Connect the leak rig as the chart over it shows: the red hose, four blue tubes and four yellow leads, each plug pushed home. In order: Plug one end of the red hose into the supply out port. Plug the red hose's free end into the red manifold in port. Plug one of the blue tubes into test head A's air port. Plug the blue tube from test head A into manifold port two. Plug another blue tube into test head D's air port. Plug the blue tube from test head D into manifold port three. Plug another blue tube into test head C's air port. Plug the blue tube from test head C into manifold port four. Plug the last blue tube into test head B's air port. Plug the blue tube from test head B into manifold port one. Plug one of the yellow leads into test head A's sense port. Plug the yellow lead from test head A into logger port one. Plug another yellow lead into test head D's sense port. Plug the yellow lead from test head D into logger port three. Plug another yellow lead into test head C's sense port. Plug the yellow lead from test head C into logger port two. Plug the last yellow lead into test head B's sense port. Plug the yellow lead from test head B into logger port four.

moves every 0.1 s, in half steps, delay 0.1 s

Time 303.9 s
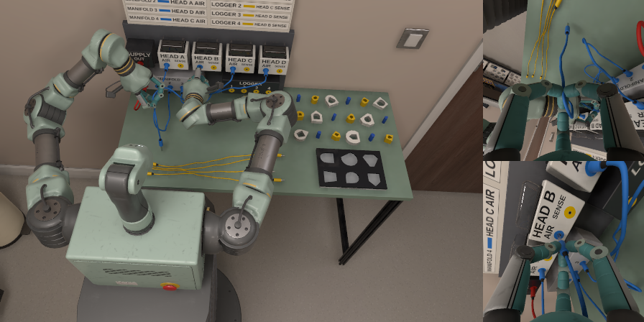C558 R473745492503527596490596474009t500488645i511506646m490506645e535705420 L442732451543590499423538552000t500509633i507496633m497497633e367719424

hold
hold
hold
hold
hold
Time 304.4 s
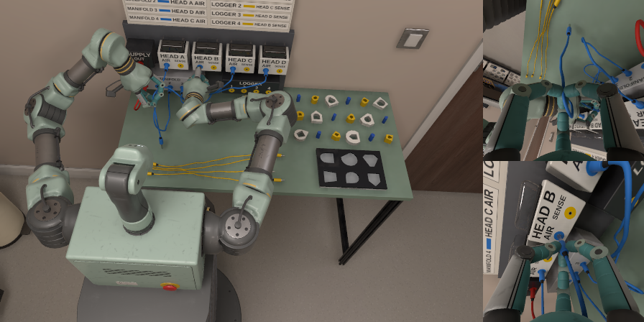C558 R473746493503527596490596474009t500488645i511506646m490506645e535705420 L442732451543590499423537552000t500509633i507496633m497497633e367719424

R502496496 L502498496
hold
hold
hold
R501496508502502500500t500519489i474486481m524488484 L501496506t500491494i487508490m511507491
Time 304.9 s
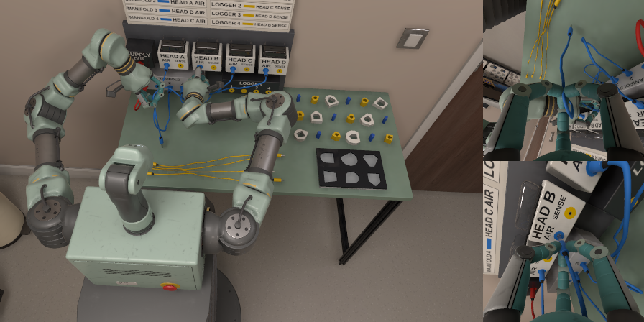C558 R473746493503527596490596474009t500488645i511506646m490506645e535705420 L442732451543590499423537552000t500509633i507496633m497497633e367719424

R502494520t500521487i472484478m526487481 L500496516t500486490i481511483m516510484
R501496528i472484477 L501496524t500484488i479512480m518511481
R501496530502500500500t500515491i477487484m520490487 L501498526
R504496534t500515492i476486483m521489486 L503498526
R504496536t500517490i474484480m524487483 L503498526e519500506
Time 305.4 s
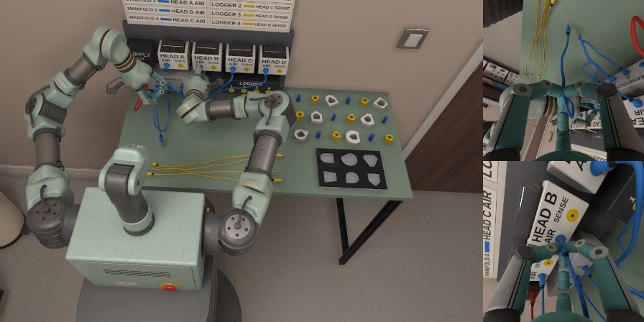C558 R473745496504526596489596474008t500489645i511507646m490507645e534705420 L442732455543590498423538552000t500508632i507496633m497497632e368718424

R505494530t500519489i472483477m526485481 L502498520e515502504
L499500510500498500500e508502503
R503496512m526485480 L500500500
R502496504 L499498494
R504494498 L501498488
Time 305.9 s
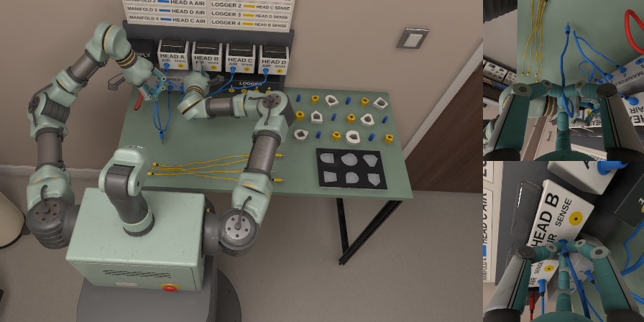C558 R473746500504526596490596474007t500490644i511507646m490507645e533705421 L442732458543590499423538552000t500508632i507496633m497497632e370718425

R503494492 L500498484
R503494492 L500498484
L501496488
hold
hold
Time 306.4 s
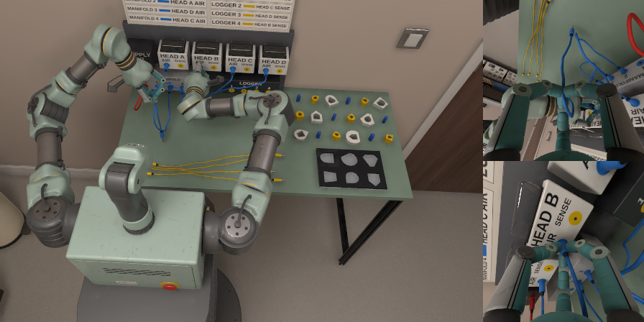C558 R473746499504526597490596475008t500489645i511507646m490506645e533705421 L442732456543590499423538552000t500508632i507496633m497497632e369719424

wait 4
L504496496
hold
hold
Rt500510495i484491490m515493492
Rt500501500i499500500m501500500
Rt500499500i501501500m499501500
Rt500497499i502501499m498501499
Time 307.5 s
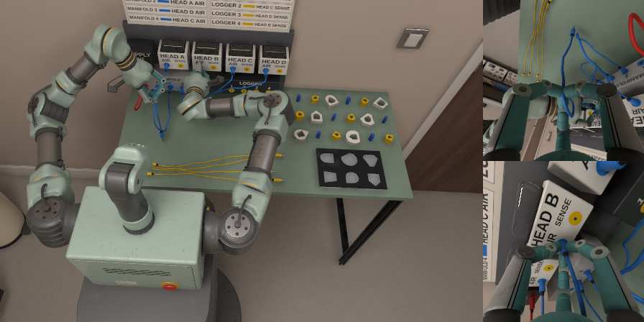C558 R473746499504526597490596475009t500488645i511507646m489507646e534705421 L442732456543590499423538552000t500508632i507496633m497497632e369718424

Rt500496499i503501499m498501499
Rt500491501i507503500m494503500
Rt500489502i509505501m490505500
hold
Rt500495500i505502500m495502500
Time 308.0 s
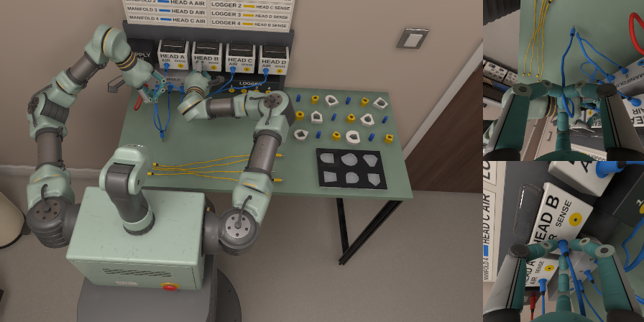C558 R473745499504526597490596475026t500479646i518511646m482511646e534705420 L442732456543590499423537552000t500508632i507496633m497497632e369718424

Rt500498500
hold
Rt500499500
R500488486500500502500e498492500
R500474466496502504500e507476495
R502454449491504509500t500491500i508504500m492505500
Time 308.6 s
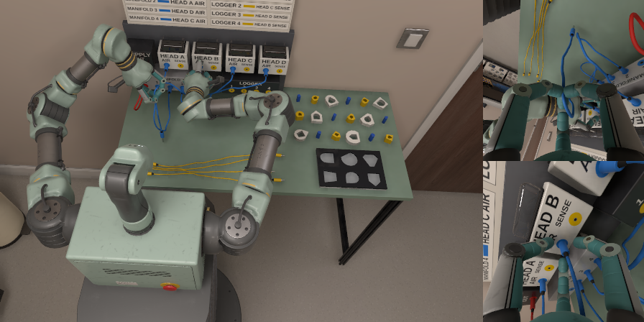C558 R473745499504526597489596475037t500474646i523513646m477513646e534705420 L442732456543590499423538552000t500508632i507496633m497497632e369718424

R503440441486508516500t500489500i510506500m491506500
R503430441480510522500
R503424441475514527500m496502500
R505432441471514529500
R509444441469516532500
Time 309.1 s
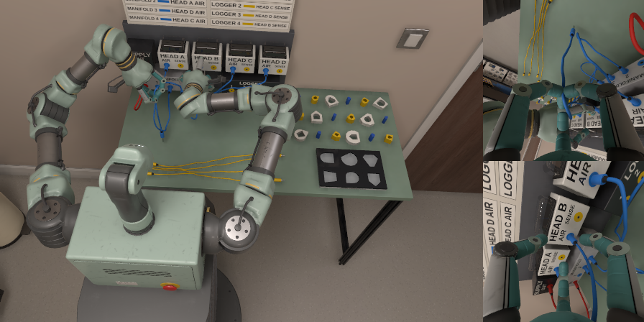C558 R474735489505535594478592467057t500463646i532518646m469519646e538694417 L442732456543590499423538552000t500508632i507496633m497497632e369718424

R517464440469516532500
R521480437470516534500
R527496435470516534500
R529506432469514532500
R531512434469514532500 L502498496
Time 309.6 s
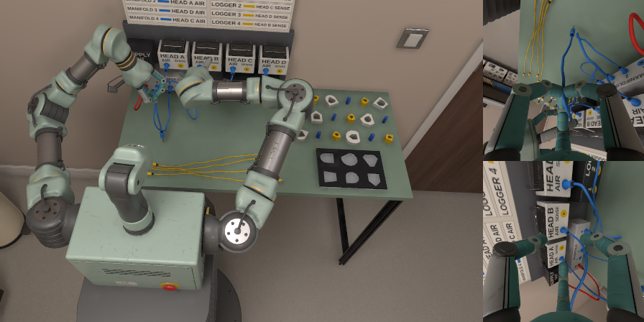C558 R477727474504558581450572451059t500463646i533519646m468519646e544684412 L442732456543590499423538552000t500508632i507496633m497497632e369718424

R533516434469514532500 L501498494500498500500
R533516434469516532500 L505498487496492500500
R533514434469516532500 L510498481494486501500
R533514434470516534500 L515496470490478501500
R535516434470514534500 L518496460486472502500
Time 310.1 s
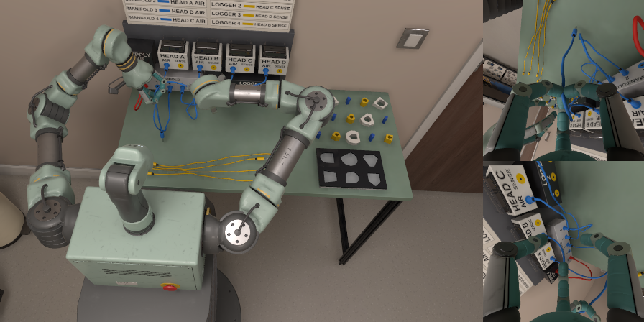C558 R484731460496575566430545445059t500463646i533519646m468519646e555683405 L443732454543590499421538548000t500508632i507496633m497497632e370719425

R535518434469514532500 L521494453484466500500
R535518434467514532500 L522496449482462500500
R533516434467516532500 L521500453484464500500
R533516434469516532500 L518508460486470500500e514516502
R529518438469514532500 L513514472490480501500e504514500
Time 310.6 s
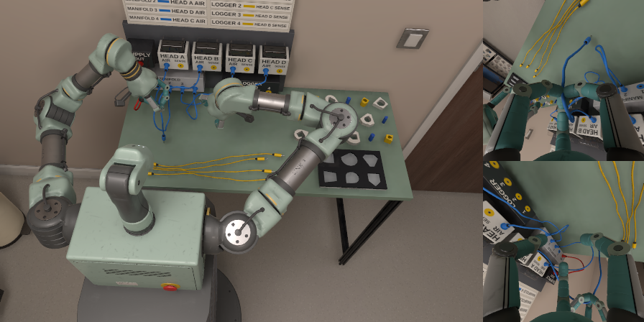C558 R491735446483585550417516446059t500463646i533519646m468519646e569687395 L447732446543590499413542525000t500508632i507496633m497497632e373723425

R522522443469514532500 L508518481492488501500e500516498
R512530450470514534500 L505522489496494500500e500516498
R501538458470516534500 L503526494e498524496
R492546465469516532500 L506526495
R483552474469514532500 L512522497
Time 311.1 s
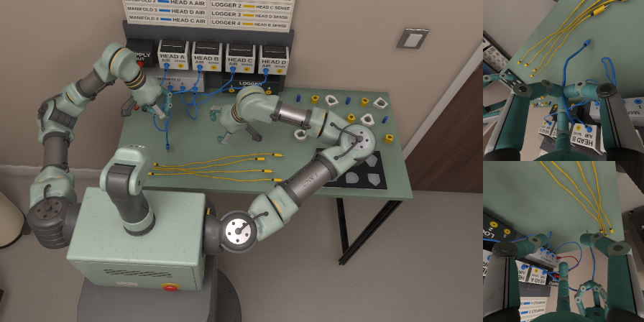C558 R496741433464588532412480457059t500463646i533519646m468519646e580695385 L450737441542591499410542511000t500508632i507496633m497497632e373726425

R477558476469514532500 L520516498
R473558479470514534500 L530510497
R473558477470516534500 L536504498
R471560477470516534500 L544502495
R471562479471514531500 L538500496
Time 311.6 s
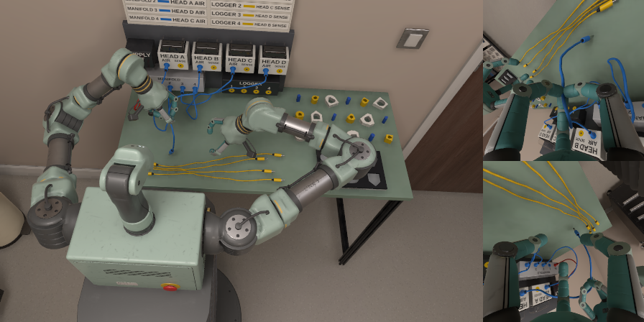C558 R491754428446582516417450476059t500463646i533519646m468519646e583707383 L455740441543591499410542511000t500508632i507496633m497497632e377729425

R470562481471514531500
R472562481471516531500
R471562479469516532500
R478550480475512527500
R486528487
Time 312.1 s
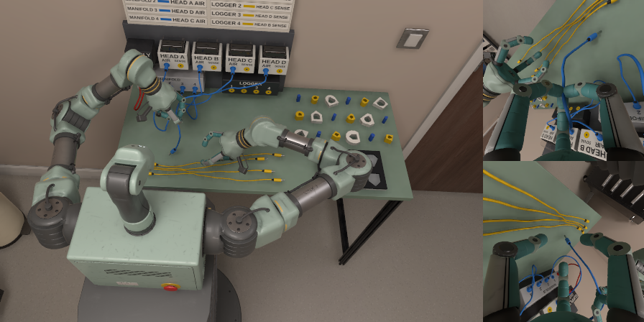C558 R484768423428570506430428499059t500463646i533519646m468519646e585720381 L460741441542591499410542511000t500508632i507496633m497497632e381729426

R493510493495504507500
hold
hold
hold
hold
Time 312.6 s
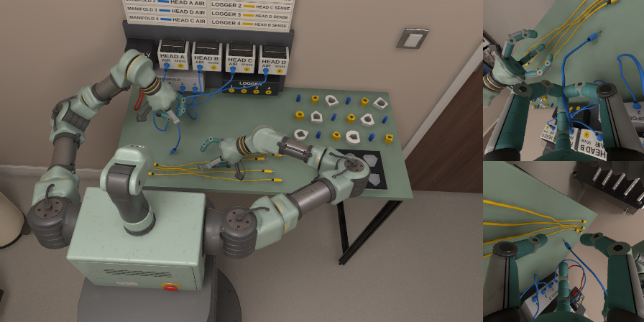C558 R483772422424565504436424506059t500463646i533519646m468519646e585724380 L460741441543591499410542511000t500508632i507496633m497497632e381729426

hold
R496496498 L496498500
hold
hold
L496498498
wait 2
R462510522508498497500t500502500i498499500m502499500e473500543
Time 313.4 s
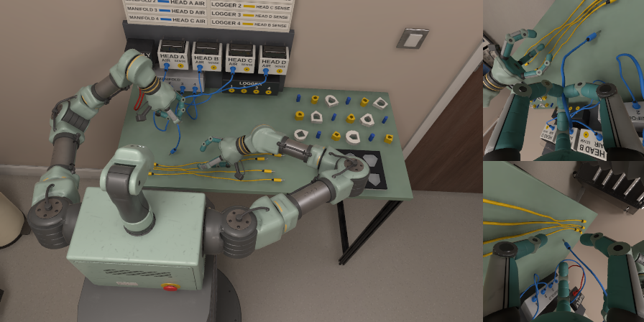C558 R482772422424565505436424506059t500463646i533519646m468519646e585724380 L459741441543591499410542511000t500508632i507496633m497497632e381729426

R429520548513496492500t500504500i496498500m504498500
R403526565517494490500
R399526564515494490500t500504500i496498500m504498500
R405524549513496492500t500504500i496498500m504498500
R415520534511498493500t500504500i496498500m504498500
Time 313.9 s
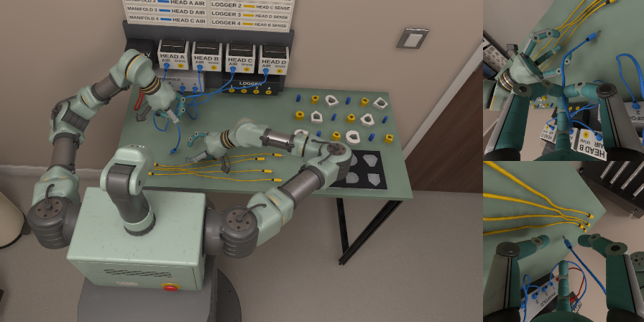C558 R469776432427567507432427498050t500467646i529517646m472517646e573725395 L459741441542591499410542511000t500508632i507496633m497497632e381729426

R425516517t500501500i499499500m501499500
R433512510t500505499i493495498m507496498
R454508503t500501500i498498500m502499500
Rt500507498i491495497m509495497
Rt500499501i502501501m497501501
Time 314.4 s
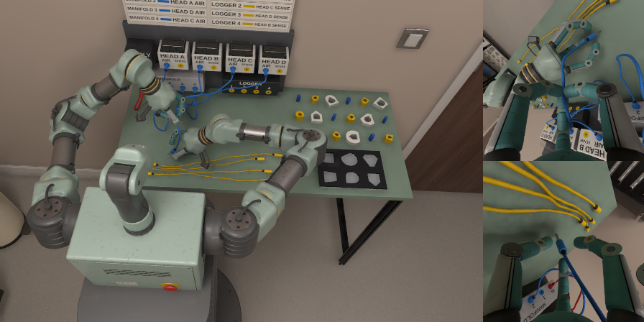C558 R454780437429569510430429494038t500472646i523513645m477513645e560728407 L459741441542591499410542511000t500508632i507496633m497497632e381729426

Rt500501501i499500501m501499501
Rt500502502i499500502m501500502
hold
Rt500505500i496498500m504498500
Rt500506500i496497500m504497500
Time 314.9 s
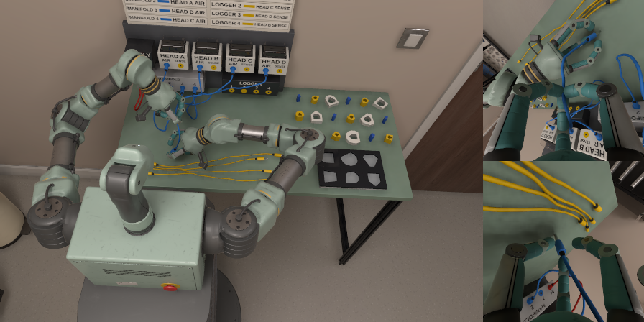C558 R452780437429569510430429494032t500475647i521512646m480512646e559728407 L459741441543591499410542511000t500508632i507496633m497497632e381729426

Rt500506500i496497500m504497500
Rt500506500i496497500m504497500
Rt500506500i496498500m504497500
Rt500506500i496498500m504498500
Rt500506500i496498500m505498500
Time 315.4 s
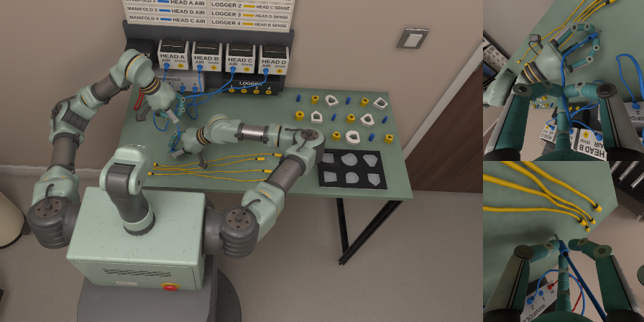C558 R452780437429569510430429494016t500485647i515508647m486508647e559728407 L459741441543590499410542511000t500508632i507496633m497497632e381729426

Rt500506500i495497500m505498500
Rt500504497i495497497m505497497
Rt500509494i488493492m512492492
Rt500514491i481489487m519489487
Rt500515492
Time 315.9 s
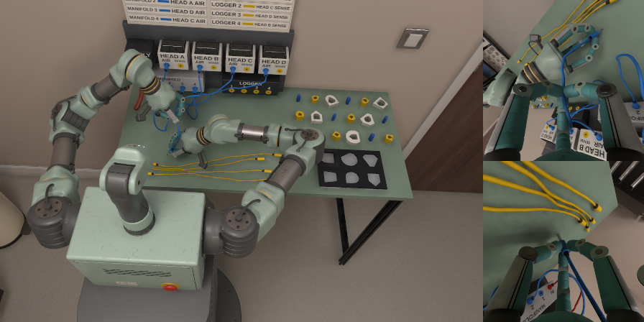C558 R452780437429569510430429494010t500489647i513507647m488507647e559728407 L459741441543590499410542511000t500508632i507496633m497497632e381729426

hold
hold
R512482503513496490500m519491488 L494496501504506498500
R527464509526494481500 L490494503508514497500
R538450514535492474500 L485494506510520497500
R540448514537490472500 L481494506512522499500
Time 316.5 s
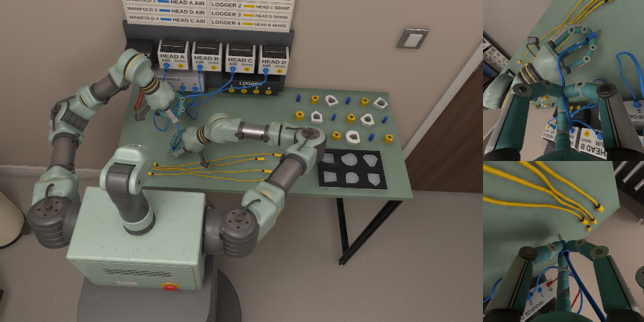C558 R454778438432572513427433488008t500490646i512506646m489506646e560725407 L459741442543590499411543515000t500508632i507496633m497497632e380729426

R540448516537490472500 L477494507512522499500
R538448518537490472500 L474492505512522499500
R532448518537490472500 L479492506512520497500
R529448521537490472500 L487492506512520497500
R523446526537492472500 L493492507512522497500
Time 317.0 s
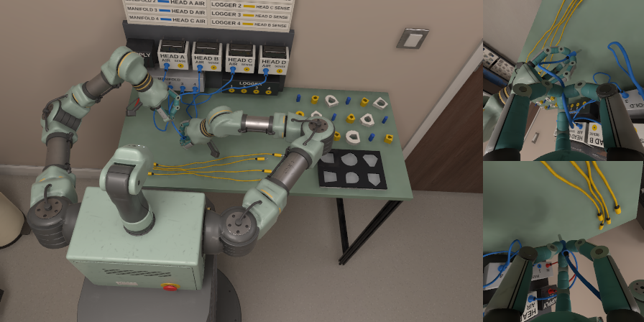C558 R463768442446579530417456466008t500490646i512506646m489506646e562713406 L454740444545590500415542533000t500508632i507496633m497497632e375727425

R519446528537492472500 L493492507510522499500
R517448528537490472500 L493492507510522499500
R515448528537490472500 L491492505512520499500
R516448530537490472500 L489492505512520497500
R516448532537492472500 L487492506512522497500
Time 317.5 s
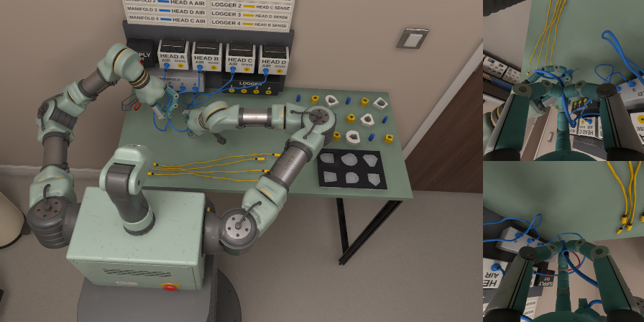C558 R468757449460577549414486452008t500490646i512506646m489506646e560702407 L453738446546589500423540549000t500508632i507496633m497497632e373726425

R516450530537490472500i481491488 L489492505512522497500
R515454528537490472500 L491492507512522499500
R515460526537490472500 L493492505512522499500
R513464525537492474500 L491492505512520497500
R513468523537492474500 L489492505512520497500
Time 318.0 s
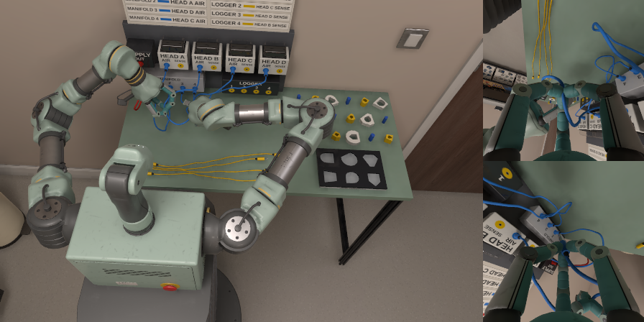C558 R472746457471568567418519446008t500490646i512507646m489506646e558696407 L450737447548588500433536565000t500508632i507496633m497497632e370724424

R510470521537492474500 L487492506510520497500
R510472519537490472500 L487490506512522499500
R510474519537490472500 L487490506512522499500
R512474519537490472500 L489490505512522499500
R512474521537490472500t500513493m520492488e496504502 L489492505510522497500t500486489i480512481m518511482
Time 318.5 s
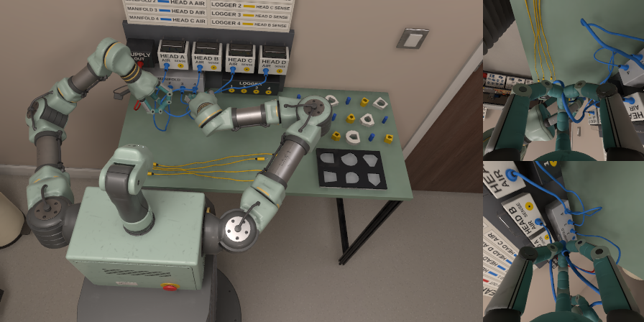C558 R475740463478553582429549450008t500490646i512507646m489506646e556695408 L448736449549587499445532578000t500508632i507496633m497497632e367722423

R512472521537492472500 L489492505510522497500t500494497i489506493m508506494
R512472519535492472500 L489492505510520497500t500517511i511493509m485493510
R510478513525494471500 L492494503508514499500t500529514i528484512m467482514
R507488505515496470500 L496494500t500536511i533481511m466480512
R504492500507498469500 L496488498t500523504i523487505
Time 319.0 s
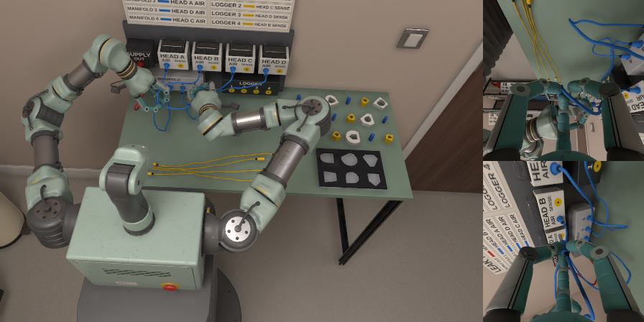C558 R478735467482535592444573461008t500490646i512507646m489506646e556695408 L446734451551586498458527587011t500516639i511493638m491495638e365721423

R502494498503500470500 L490478497t500510501i510494502
R502494498503500470500 L479462496e494480499
R502492496503500470500 L468448498e490470497
R500494496502500468500 L455432495
R495494494502500468500 L443424492502504502500
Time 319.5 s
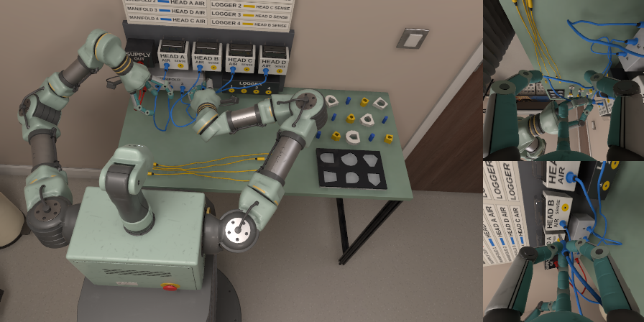C558 R479734468489534593465586464008t500490646i512507646m489506646e552690410 L443729451550586498459526588074t500545647i539477647m461478646e364718422

R487498493502500466500 L432430486505510506500
R475500491502500464500 L421444481507516511500
R458504489503500459500 L410462472508522515500
R444508488503500455500 L401476463510528519500
R434512487503500453500i481492489m520492488 L396490455511532523500
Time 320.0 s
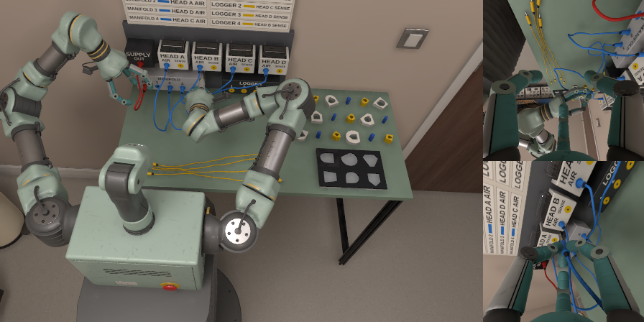C558 R475734467498534594490593466008t500491646i512507646m489506646e541684413 L427716448546589497465520592074t500545647i539477647m461478646e354705418

R430512488503500453500e376476522 L396496453513534525500
R430512486503498453500e371478513 L396500454513534525500
R430512486503498453500e370484507 L394500452513536525500
R432512486502500451500e371492503 L394498452513536525500
R432512486504500451500 L398496453513534523500
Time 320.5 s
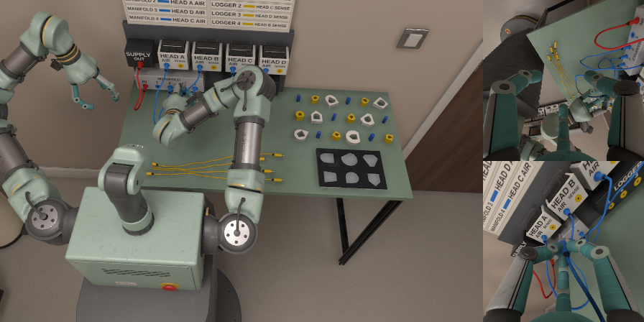C558 R461737465509531595523592468008t500491646i512507646m489506646e513678418 L404716439529596497487507599074t500545647i539477647m461478646e339696405

R434514485503500453500 L430496468508524517500
R434512485503498453500
R436518489503498455500t500511493e409538498
R439526495503498455500e424558505
R442542507504500461500e442594517
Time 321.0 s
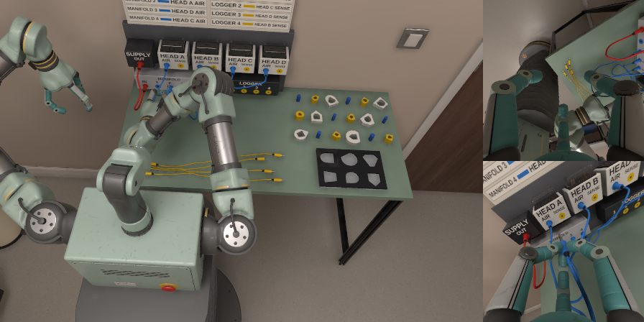C558 R446740462518523595555578470008t500491646i512507646m489506646e487679416 L389715433518598499503501600074t500545647i539477647m461478646e331692396

R446558518504500465500e454612519
R451578532503500471500e472640523 L502496496
R457590543501498476500t500513493i482489488m518490488e486656520
R466594552502498482500e502666514 Le500504502
R476588557502498486500e506656503
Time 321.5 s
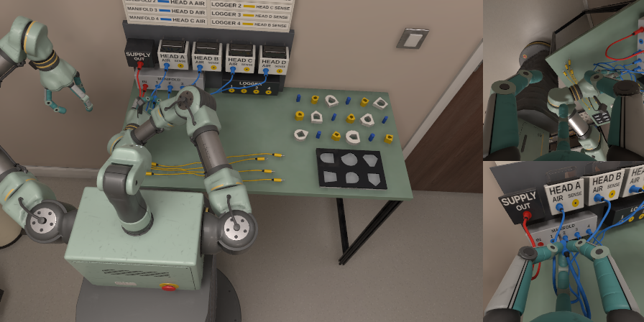C558 R433754468524517596573562471008t500491645i512507646m489506646e477703420 L389715433518598499503501600074t500545647i539477647m461478646e331691396

R487576560501498490500e506624495
R491562563501498494500e501592490
R496550567e492570487
R497544565e490558485
R499526544e491538489
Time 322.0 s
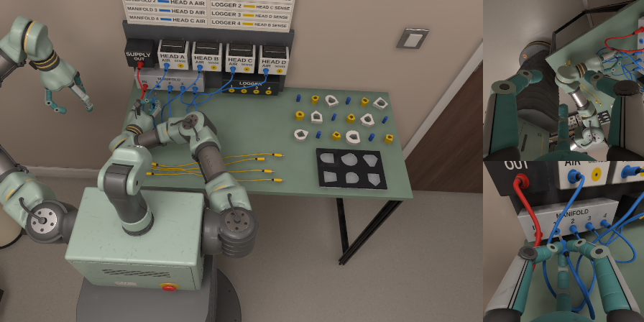C558 R429769480525514596578556471008t500491646i512506646m489506646e477730419 L389715433518598499503501600074t500545647i539477647m461478646e331692396

R501514522
hold
hold
R504496498
R504496498
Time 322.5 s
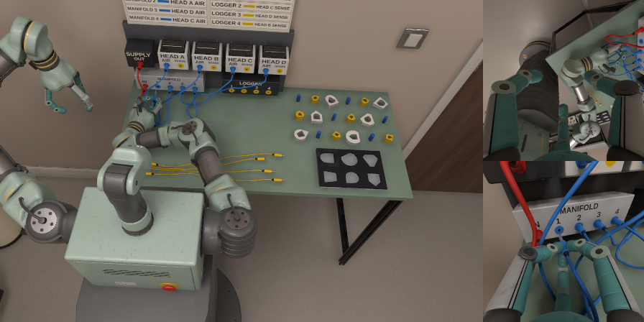C558 R429775488524514596578556472008t500491646i512506646m489506646e477734418 L389715433518598498503501600074t500545647i539477647m461478646e331692396

L502498498
L504498498
L506498497
hold
hold
hold
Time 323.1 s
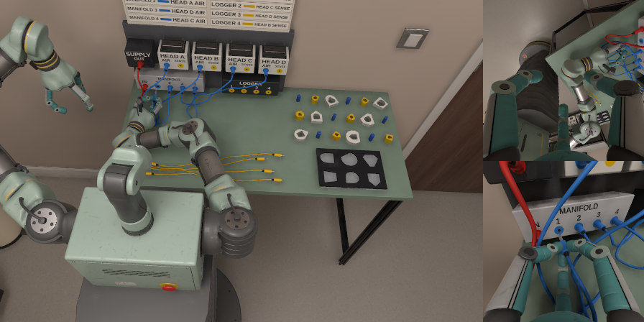C558 R429774488524514596578556473008t500491646i512506646m489506646e477734418 L390715433518598498503501600074t500545647i539477647m461478646e332692396

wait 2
R503498512e494510497
R505498526500502500500e493516493
R507498529
R505498524
R504498518
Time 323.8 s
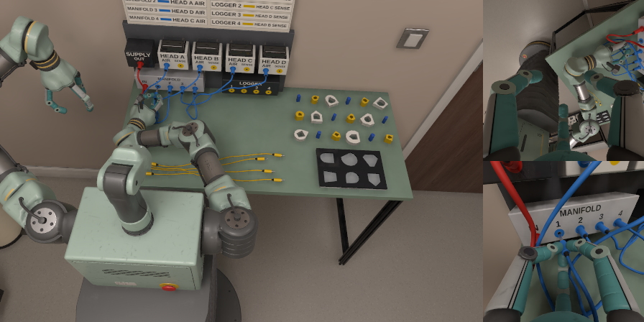C558 R429775492525514596578556472008t500491646i512506646m489505646e477736417 L390715433518598498503501600074t500545647i539477647m461478646e332692396

R502498514
hold
hold
hold
hold
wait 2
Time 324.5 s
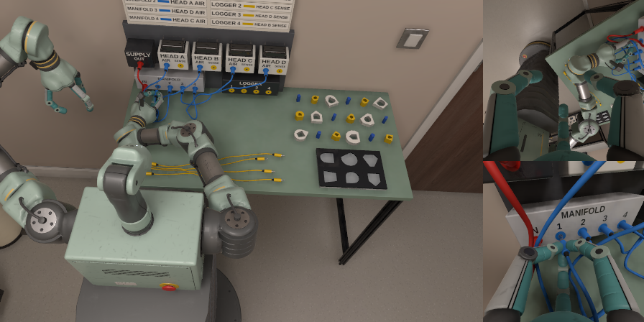C558 R429775494525514596578556472008t500491645i512506646m489505646e475736417 L390715433518598498503501600074t500545647i539477647m461478646e332692396

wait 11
R503498508t500516491i478489486m521489486
R502498520502500500500t500521487i473485479m527485479e489508491
R503498528t500521486i472485478m528485478e487512489
R503498530e487512489
R506498534
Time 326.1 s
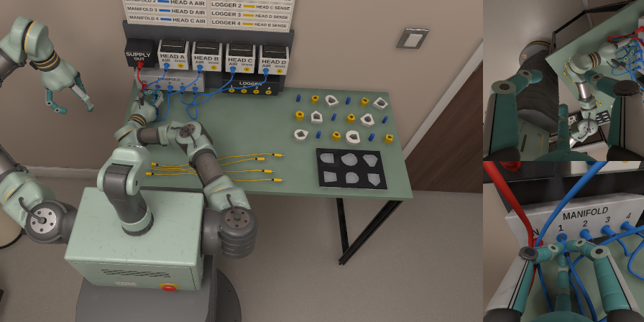C558 R429775497524513596578557473006t500492645i512506646m489506646e474737416 L390715433518598499503501600074t500545647i539477647m461478646e332692396

R506498534500498500500
R508498531t500519488
hold
R505498511
R504498504
